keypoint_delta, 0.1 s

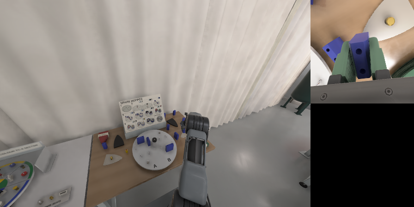R 271 716 699, -5 91 41, 99 0 12, 22. Base. Camera 1643, 0 54 84, 100 0 0

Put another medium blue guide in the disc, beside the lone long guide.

R496493495508500501488500499 B500500500
